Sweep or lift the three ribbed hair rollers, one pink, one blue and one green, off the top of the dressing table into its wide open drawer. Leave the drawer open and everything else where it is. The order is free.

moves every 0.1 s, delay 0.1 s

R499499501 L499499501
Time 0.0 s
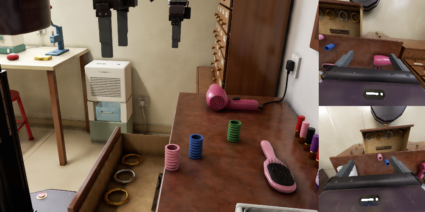C522 R480531403500600500513500599110e411437378 L518545506500600500513500599110e469466561

R499500501
R499501501
R499503500e503504501 Le500501497
R499505500e503507502 Le499502496
R498507500e503509502 Le499502496
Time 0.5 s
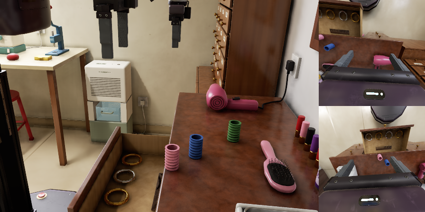C522 R480532403500600500513500599110e411437378 L518545506500600500513500599110e469466561

R498508501e503510502 Le499502496
R499510501e503511502 Le498503496
R499512501e504513502 L498498501e498503495
R499513501e504515501 Le497503494
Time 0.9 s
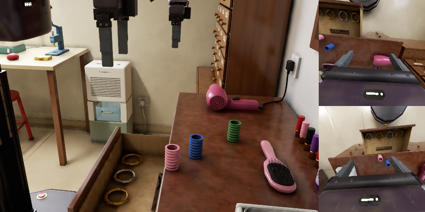C522 R480536403500600500513500599110e411442379 L518545506500600500513500599110e468466560

R499515501e503516501 Le497503494
R499516500e503517502 Le496504493
R499517500e503518502 Le496505492
R499518501e503520502 Le495505492
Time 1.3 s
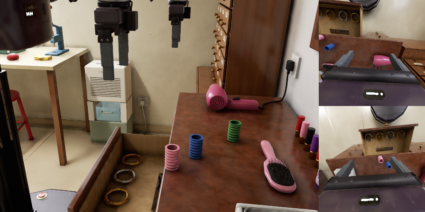C522 R480543403500600500513500599110e411449379 L518545506500600500513500599110e466468559

R499519501e503521501 Le494505491
R498520501e503521501 Le494506490
R499520501e503521501 Le494506490
R499521500e504521501 Le494506490
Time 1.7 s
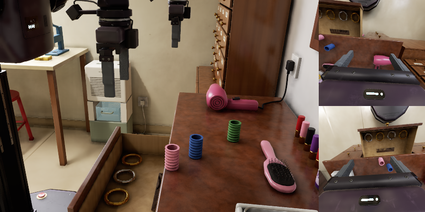C522 R480551403500600500513500599110e411458379 L518545506500600500513500599110e463470557

R499521500e504521501 Le493506489
R499522501e504521501 Le493507488
R499521501e504521501 Le493507487
R499521501e503521501 Le493507487
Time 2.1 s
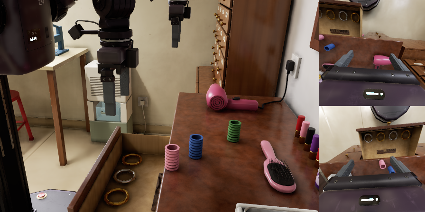C522 R480562403500600500513500599110e412467378 L518545506500600500513500599110e459472553

R499521501e503521501 Le492508486
R499520500e503521501 Le492509485
R499519500e503520501 Le492510485
R499518501e502520501 L499500501e493510484
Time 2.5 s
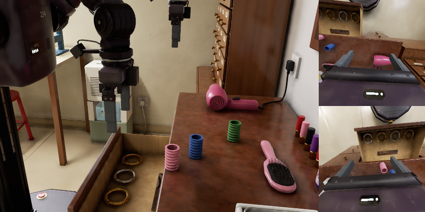C522 R480570403500600500513500599110e412476378 L518545506500600500513500599110e455475549

R499517501e502519502 Le493511483
R499516501e502519502 Le493512482
R499515501e501519502 L499500501e493513481
R499513501e502517502 Le494512482
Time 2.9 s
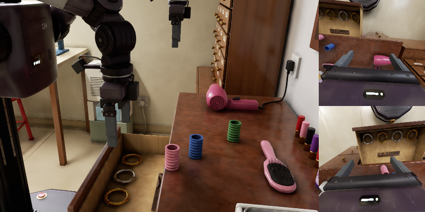C522 R480580403500600500513500599110e412485379 L518545506500600500513500599110e450479543

R499512501e502514501 Le495510485
R499510501e503511501 Le497508487
R499509501e503510501 Le498508488
R499507501e503508501 Le498508490
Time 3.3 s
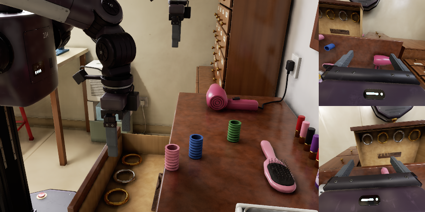C522 R480585403500600500513500599110e411491379 L518545506500600500513500599110e447483537

R499505501 L498501501
R499503501e502504502 Le501505494
hold
hold
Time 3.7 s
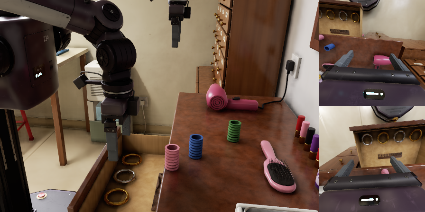C522 R480588403500600500513500599110e411494379 L518545506500600500513500599110e446485535

hold
hold
R505500503500500500460
R511500505e514505504
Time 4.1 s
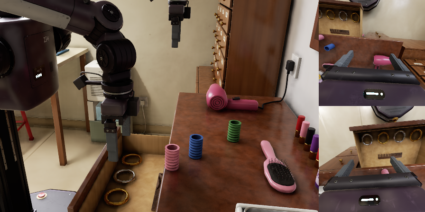C522 R480588403500600500513500599110e411494379 L518545506500600500513500599110e446485534

R515499507e518508503
R518499508e521509505
R521499509e523509507
R522499510e525510509
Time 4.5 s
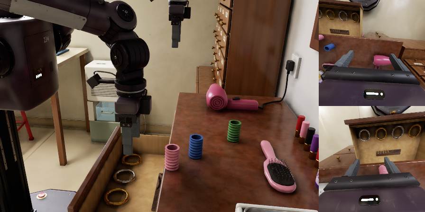C522 R488588406500600500513500599070e418496380 L518545506500600500513500599110e446485534

R524499511e526510512
R527499511e529519509
R528499512e534534504 L499500501
R522500510500500499500e529536501
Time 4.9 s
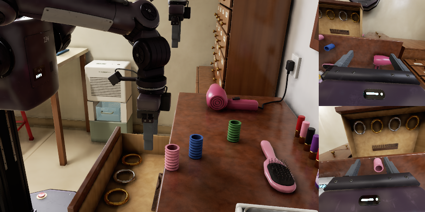C522 R498588410500600500513500599070e429502384 L518545506500600500513500599110e446485534

R510501505
hold
hold
hold
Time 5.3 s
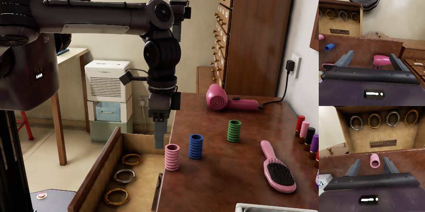C522 R504588412500600500513499599070e436511384 L518545506500600500513500599110e446485534

hold
hold
R499499501
R498499502
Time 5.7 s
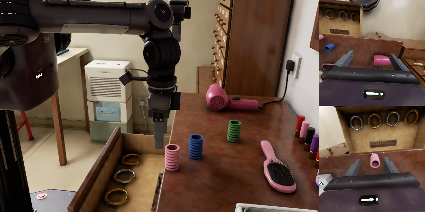C522 R504588412500600500513500599070e436511384 L518545506500600500513500599110e446485534

hold
hold
hold
R503502503500500498500
R507506505499500495500
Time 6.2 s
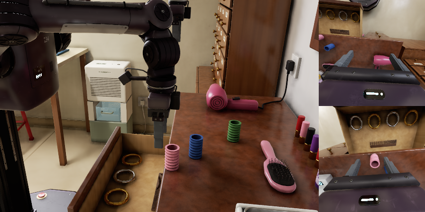C522 R504588413501600500513500599070e436511384 L518545506500600500513500599110e446485534

R508509506499500493500e501500500
R509511506499500492500e499497501
R509514504499500491500
R508517503499500492500e500504498
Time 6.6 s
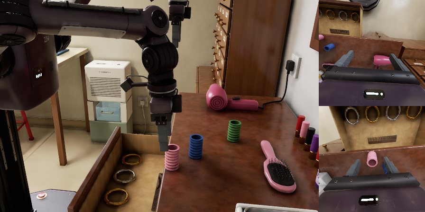C522 R508592415510600499513500599070e435510383 L518545506500600500513500599110e446485534

R506517501499501495500
R504516501
R502514500
R501510500
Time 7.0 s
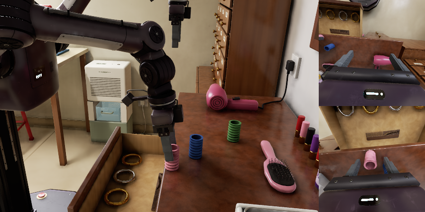C522 R511600415517598498514500599070e435513383 L518545506500600500513500599110e446485534

R500505500
hold
hold
hold
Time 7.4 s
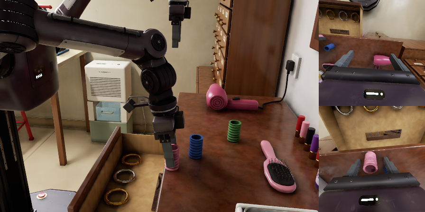C522 R512603415517598498514500599070e436514383 L518545506500600500513500599110e446485534

hold
hold
R498498501
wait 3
R500499500500500500497
hold
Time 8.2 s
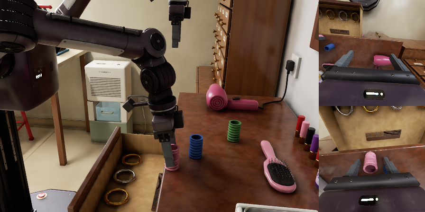C522 R511603415517598498514500599070e436514382 L518545506500600500513500599110e446485534

hold
hold
hold
R499499501500500500497
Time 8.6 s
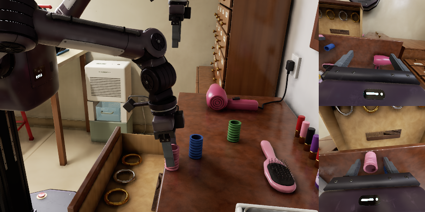C522 R512603415517598498514500599067e436514382 L518545506500600500513500599110e446485534

hold
R499499501500500500497
hold
R499499500500500500497
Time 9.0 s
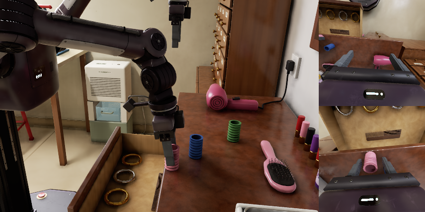C522 R512603415517598498514500599061e436514383 L518545506500600500513500599110e446485534

hold
R499499500500500500497
R499499501
R499499501500500500497
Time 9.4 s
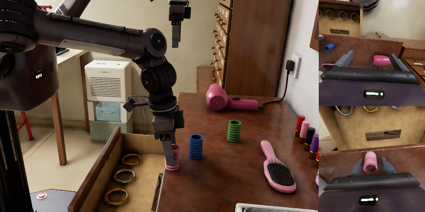C522 R511603415517599498514500599055e436514382 L518545506500600500513500599110e446485534

hold
R499500501500500500497
hold
R499499500500500499497
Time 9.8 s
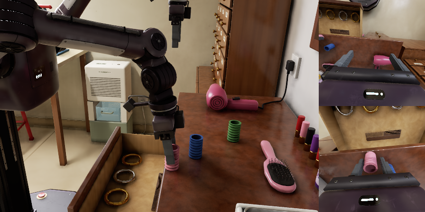C522 R511603415517599498514500599049e436514383 L518545506500600500513500599110e446485534

hold
R499499501500500500497
R499499501
R499499501499500500497
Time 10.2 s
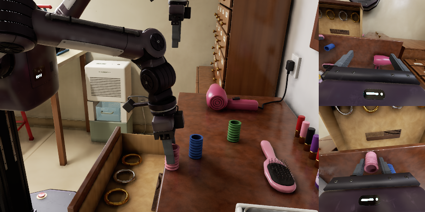C522 R511603415518598498514499599043e436514382 L518545506500600500513500599110e446485534

hold
R499499501500500500497
hold
R499499500500500500497
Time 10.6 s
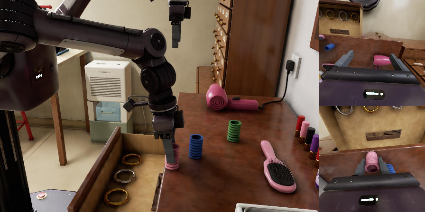C522 R511603415517598498514500599037e436514383 L518545506500600500513500599110e446485534

hold
hold
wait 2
R497494500
R495489500
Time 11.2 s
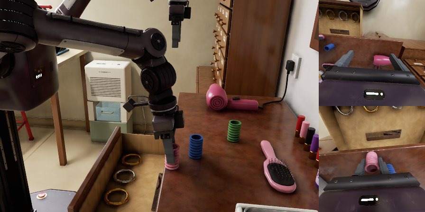C522 R511602415517598498514500599037e436514383 L518545506500600500513500599110e446485534

R491486499
R487486497
R482490495
R478495494
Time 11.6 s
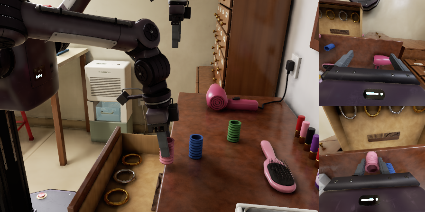C522 R507597414518598498513500599037e432511380 L518545506500600500513500599110e446485534

R474499493
R473501493
R473505494e483498488
R475511494
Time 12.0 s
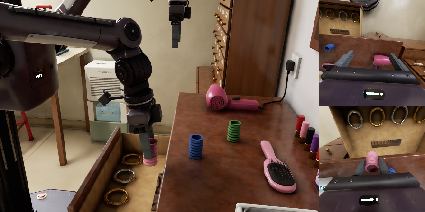C522 R496597411518598498513500599037e424511374 L518545506500600500513500599110e446485534

R481519496
R489526498
R495529498
R498529500
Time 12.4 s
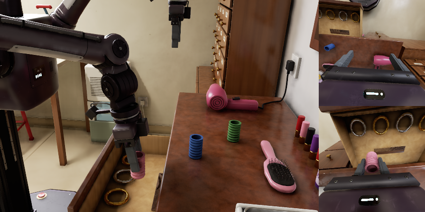C522 R489607409517598498513500599037e420513369 L518545506500600500513500599110e446485534

R499529501500499500500
R500528501
R499525501
R499522501e510502506
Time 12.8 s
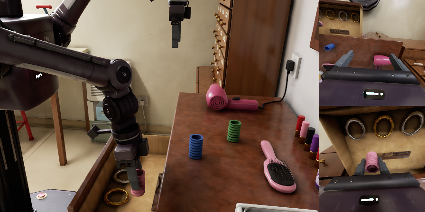C522 R489620409517599498513500599037e424518370 L518545506500600500513500599110e446485534

R499520501
R499518501
R499516501
R499512501
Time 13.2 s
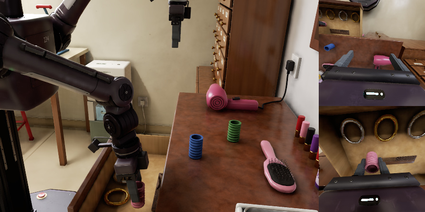C522 R489629409517599498513500599037e427520371 L518545506500600500513500599110e446485534

R499507501
hold
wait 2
R499500500
R499501500
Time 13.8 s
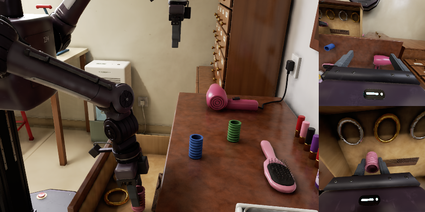C522 R489632409517598498513500599037e429522372 L518545506500600500513500599110e446485534

R499502500
R500502500
R499503500
R499503501
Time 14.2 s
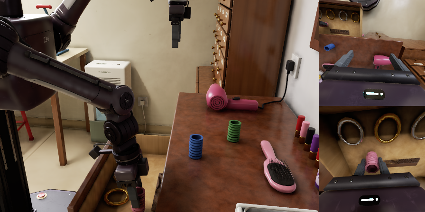C522 R489633409517598498513500599037e429522372 L518545506500600500513500599110e446485534

R499502501
R499502501
R499502501
R499502501
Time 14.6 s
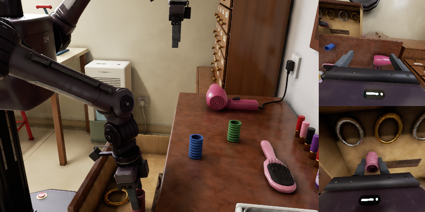C522 R489635409517598498513500599037e430523372 L518545506500600500513500599110e446485534

R499502501
R499503501
R499499501
hold
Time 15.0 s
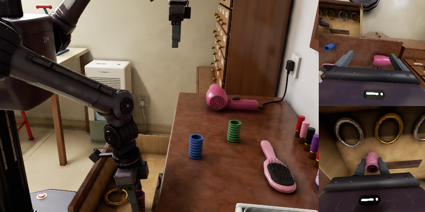C522 R489636409517598498513500599037e430523372 L518545506500600500513500599110e446485534

R500499500
hold
hold
hold
R499499501500500500534
